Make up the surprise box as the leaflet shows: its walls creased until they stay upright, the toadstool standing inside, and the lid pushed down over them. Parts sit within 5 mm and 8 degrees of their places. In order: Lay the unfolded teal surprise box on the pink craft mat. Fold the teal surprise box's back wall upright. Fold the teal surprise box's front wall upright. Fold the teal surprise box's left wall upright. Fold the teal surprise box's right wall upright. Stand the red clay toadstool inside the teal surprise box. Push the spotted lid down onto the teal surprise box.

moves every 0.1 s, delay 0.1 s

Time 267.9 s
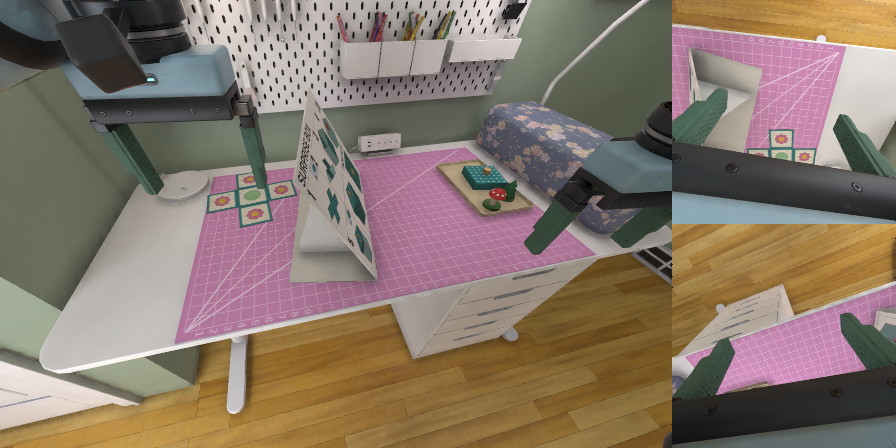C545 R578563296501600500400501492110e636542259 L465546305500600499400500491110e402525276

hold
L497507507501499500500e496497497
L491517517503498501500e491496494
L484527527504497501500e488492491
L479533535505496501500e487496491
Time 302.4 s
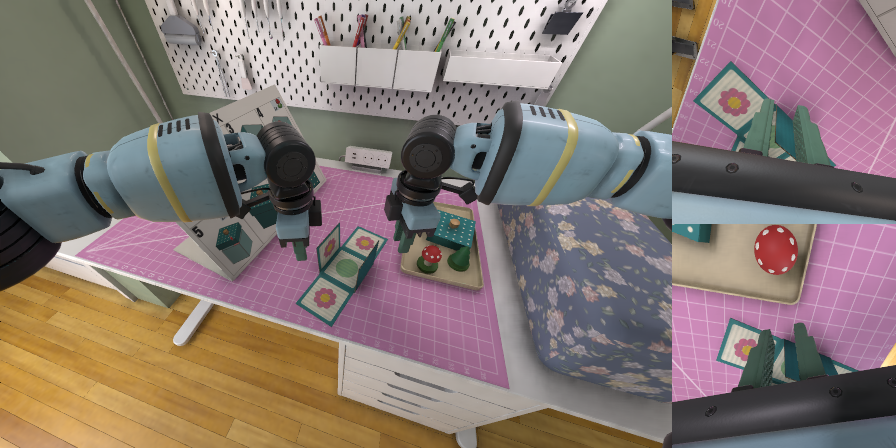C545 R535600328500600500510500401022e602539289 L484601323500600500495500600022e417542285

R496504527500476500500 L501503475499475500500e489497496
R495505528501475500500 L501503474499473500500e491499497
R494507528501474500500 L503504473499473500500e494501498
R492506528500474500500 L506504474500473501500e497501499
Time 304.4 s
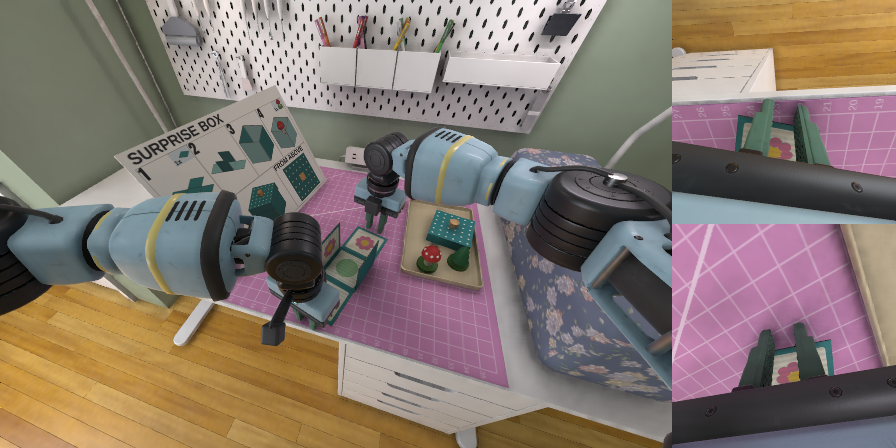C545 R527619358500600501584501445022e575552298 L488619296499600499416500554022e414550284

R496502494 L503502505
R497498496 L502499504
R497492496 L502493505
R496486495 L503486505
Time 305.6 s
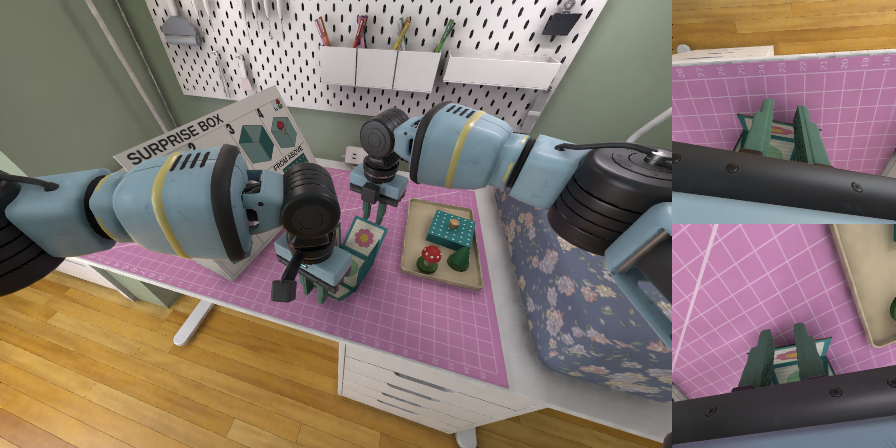C545 R524606352500600501584501445022e578545297 L492605303497600495416500554022e420543286

L511495517493500504500
L512500519494500504500
L513504521e529500503
L514506522
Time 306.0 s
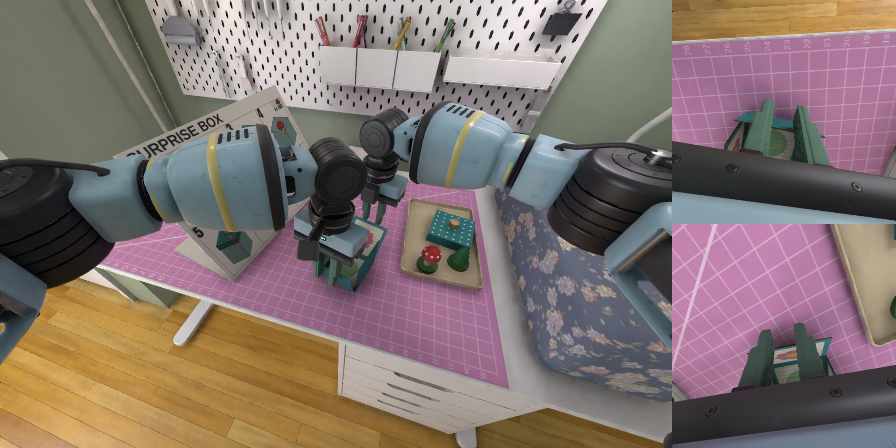C545 R524606352500600501584501445022e578545297 L497603310491598485416500554022e432543287

L513507522503500498500
L511511520506500497500
L510516517508500495500
R501501501 L510516514509500494500
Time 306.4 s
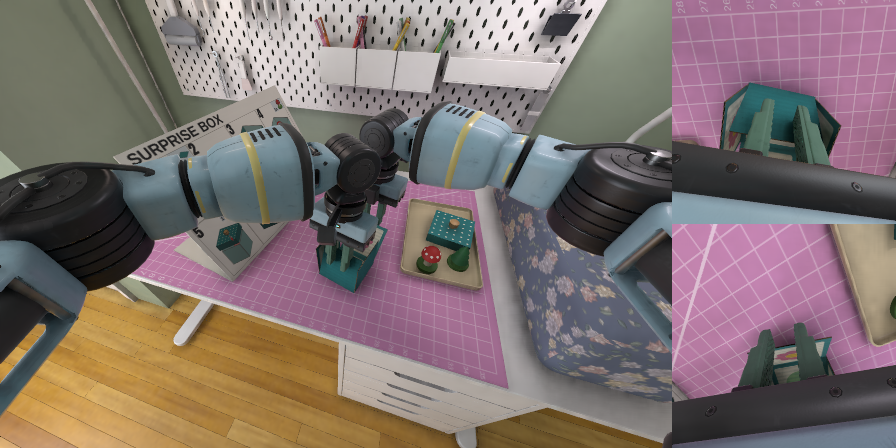C545 R524606352500600501584501445022e578545297 L503606319492599488416500554022e440545288

R503504503 L507517512508500495500
R504509507 L505518509505500497500
R505514509 L504519505
R506517509 L503516503
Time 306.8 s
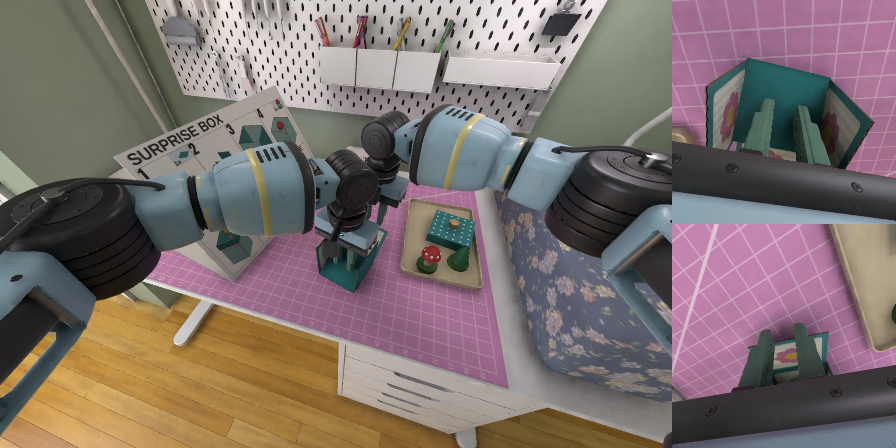C545 R525608354499600500584501445022e577546297 L506614325499600498416500554022e440549288

R506513507 L501510502
R505506506 L500504501
R503500505
R500498502 L500504500500500500500
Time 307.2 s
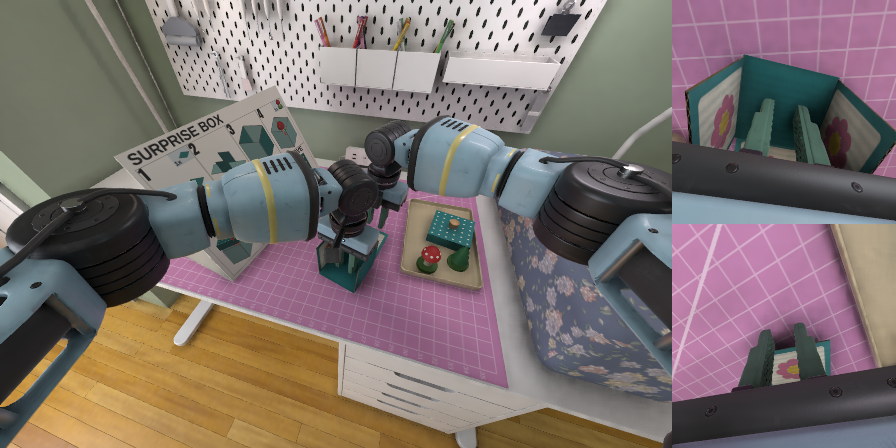C545 R527613357499600500584501445022e576549298 L507617326500600499416500554022e441552288

R500498501
R500499501e499495501
Le500498500
hold
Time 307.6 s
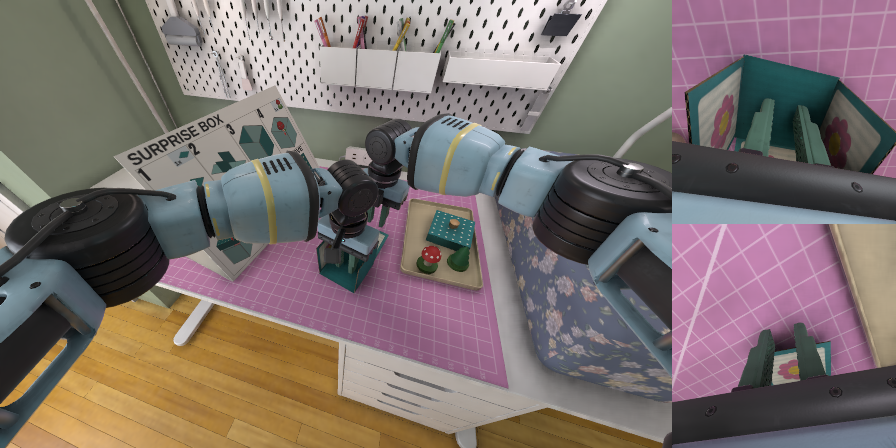C545 R527612358500600501584501445022e575548298 L507617326500600499416500554022e441551288

hold
hold
hold
L497493498
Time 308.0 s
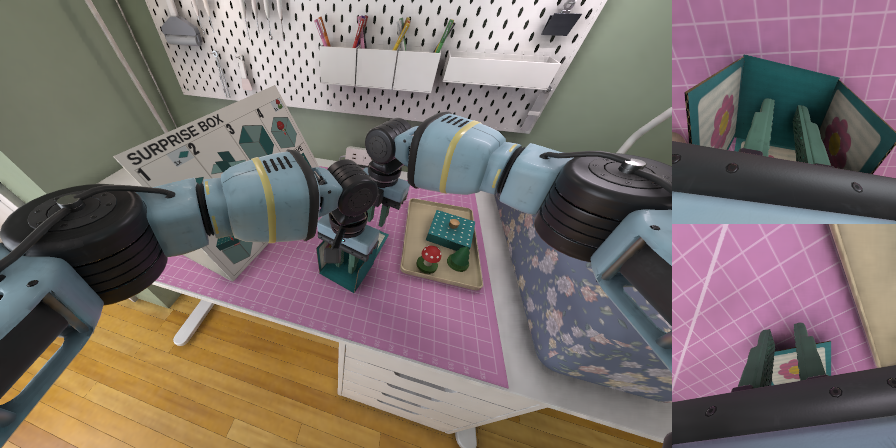C545 R527612358499600501584501445022e575548298 L507617326500600499416500554022e441550288

L495482495
L492475489
L490477483
L487484479
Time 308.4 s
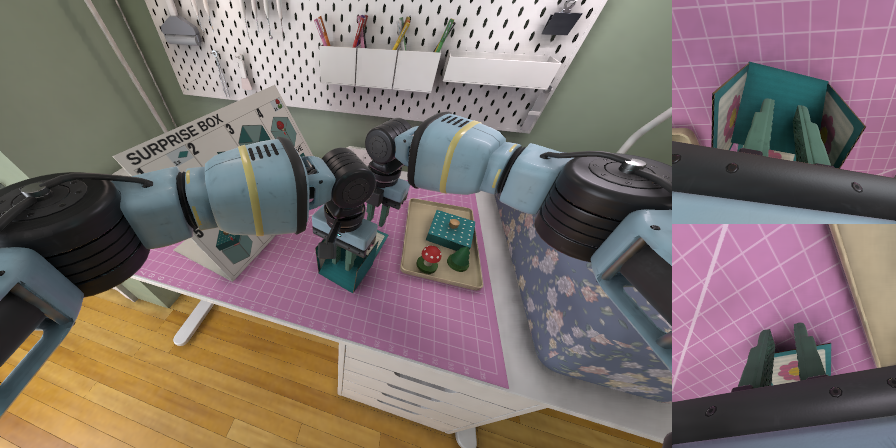C545 R527612358499600501584501445022e575548297 L504610322500600499416500554022e437547288

L485493478501500499500
L486502479507500496500e466496495
L489507482512500493500e464499493
L494506488508500494500e477501495
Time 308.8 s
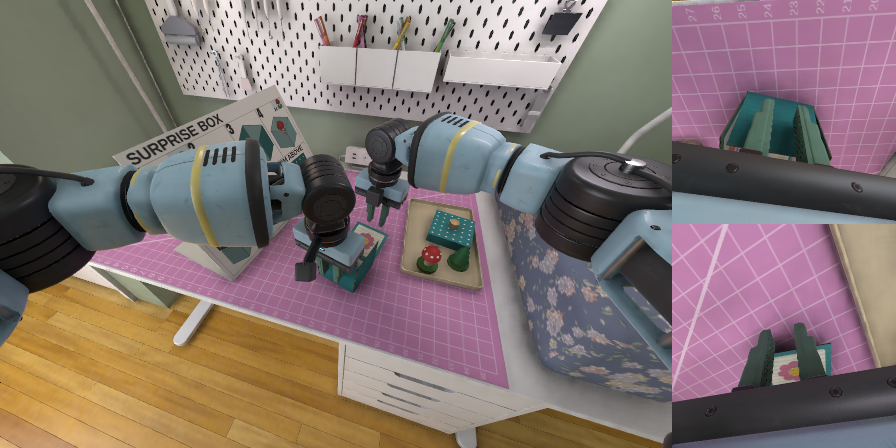C545 R527612357499600501584501445022e575548297 L498608313504600507416499554022e425544287

hold
L500501500
hold
L500500500500500500500
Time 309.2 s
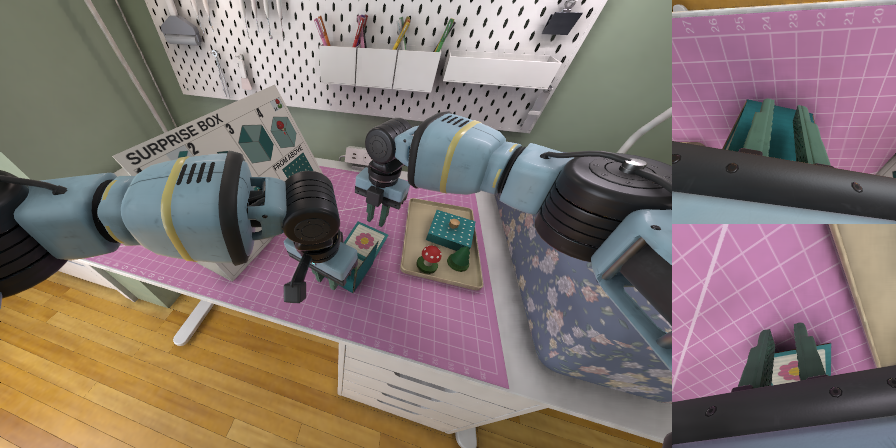C545 R527612357499600501584501445022e575548297 L497609311508599512416500554022e419544285

R500501499 L500502500501500499500
R501508498 L499511500507501496500
R501514497500501500500 L498520500513501492500
R499513496 L501519502515501490500
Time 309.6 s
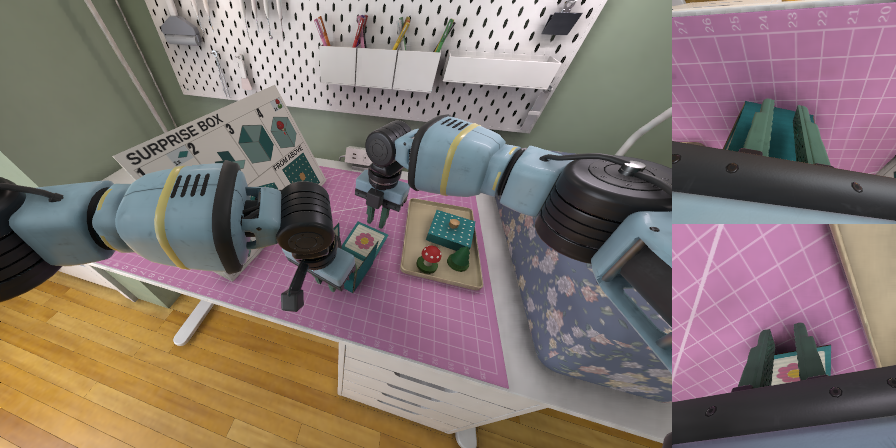C545 R528614357500600500584501445022e576548297 L497612311512598519416500555022e417545285

R497508496 L504513506515501490500
R497503495 L506508507513500491500
R497499495 L505504506510500493500
R497491495 L503502504506500496500
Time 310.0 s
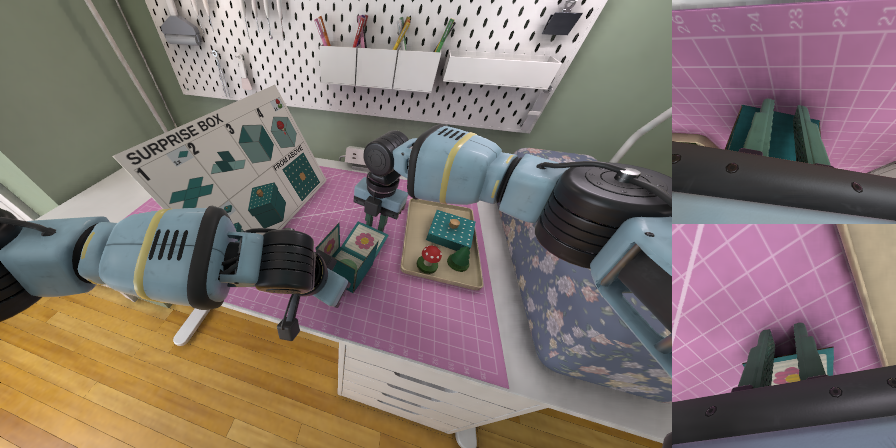C545 R527617355499600501583501445022e576550297 L499617313526589538417500555022e410553282

R496485495 L501501501
R494481492
R492480489500500499500
R492481488504500497500
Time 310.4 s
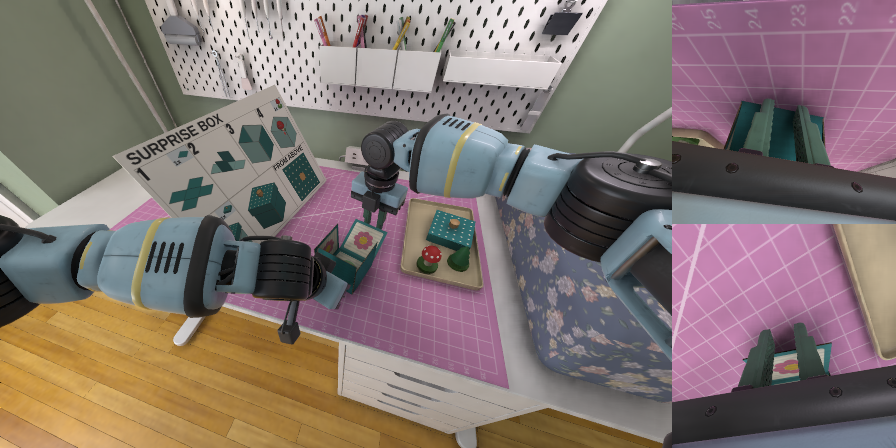C545 R524611352500600501583501445022e578547297 L500618314528587541417500555022e409554281

R492482487509500494500
R491484486513500491500e502480499
R489487485514500490500e497479499
R488492483513500491500 L499500499
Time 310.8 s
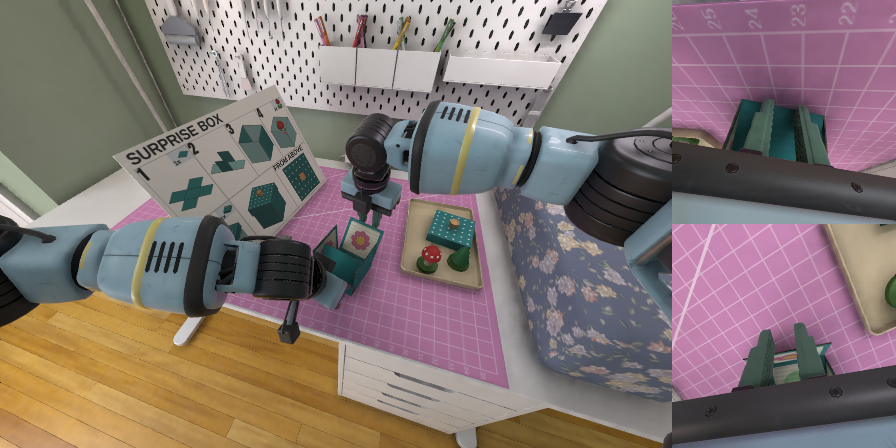C545 R521603346510598516583501445022e580541297 L499618314528587541417500555022e409554281

R489497482511500493500 L499501498
R489503482507500496500 L499501498
R489508482 L499500498
R488511483498500501500
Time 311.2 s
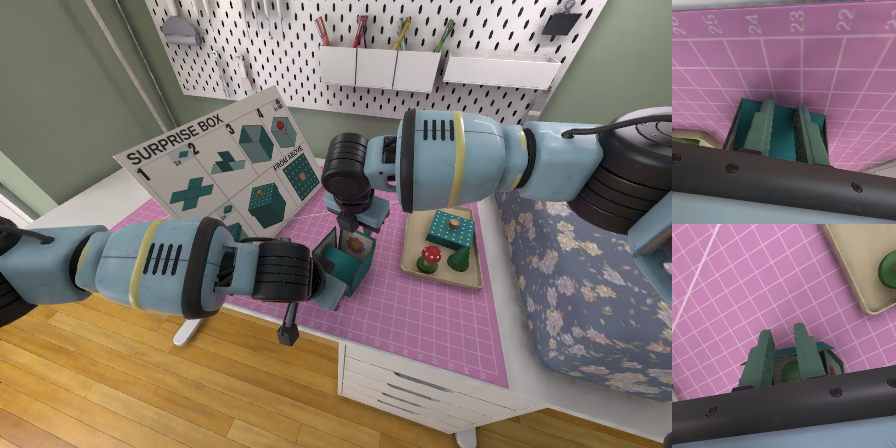C545 R516602339518594530583501445022e577536297 L499618313528587541417500555022e409555281

R488513483495500502500
R490516486490500506500
R492520489486500509500
R493526489484500510500
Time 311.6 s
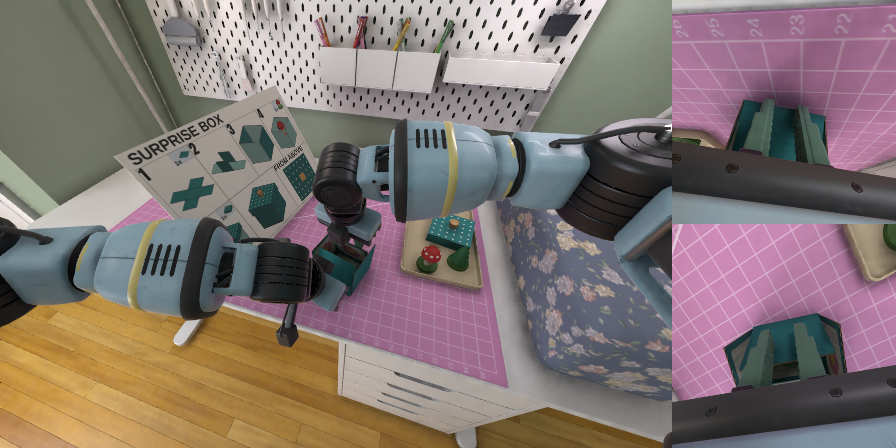C545 R511606332512597520583501444022e576539298 L499618313528587541417500555022e409555282

R494521491485500510500
R495519492489500507500
R498518495494500504500e502510499 L500500500
R499511498
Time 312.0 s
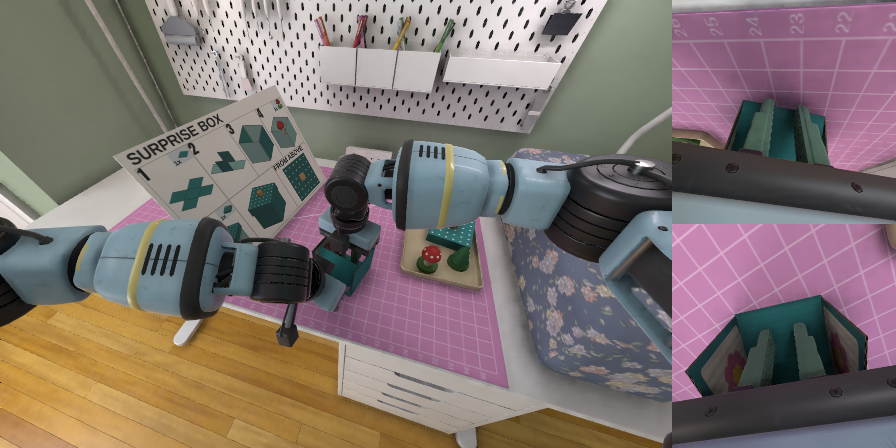C545 R508616328501600501583500444022e577548297 L499618313528587541417500555022e408554281

hold
hold
hold
hold
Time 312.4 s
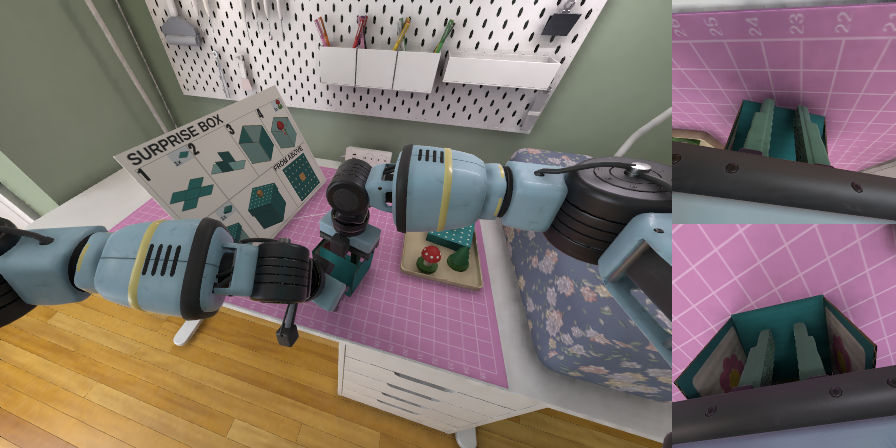C545 R508617328500600501583501444022e578549297 L499618313528587541417500555022e408555281

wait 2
R502492502
R505481506
R508475512
R511478517 L500500500500500500540
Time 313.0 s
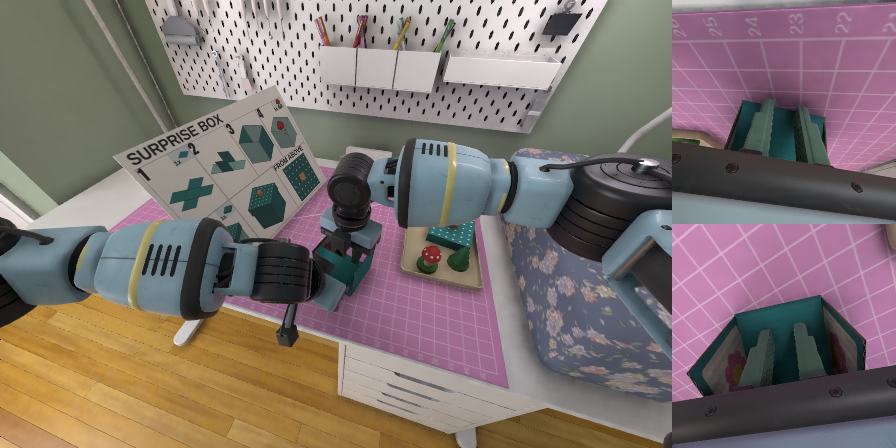C545 R509613328500600500583500444022e578547297 L499618313528587541417501555022e408555281

R514484522 L498498498501500500540
R514489523500502501500 L497495496501500500540
R511486517499513503500 L496492494501500499540
R509480511498524505500e508490499 L495491493501500499540
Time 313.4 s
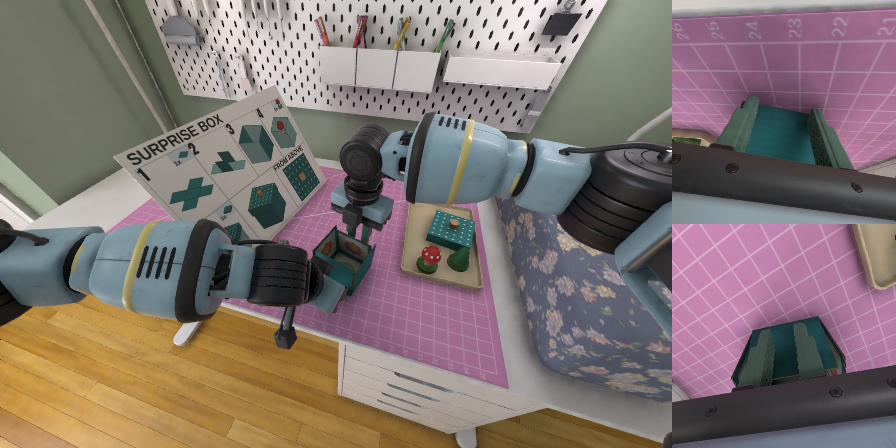C545 R515606337499600500582501443022e580544297 L498617312528587541417500555059e408554281

R508477506498529506500 L494491492501500499537e491493497
R509478502498529506540 L494490492
R512481497498530506540 L494490491501500500500
R515486493498530506539 L495491491501500499500
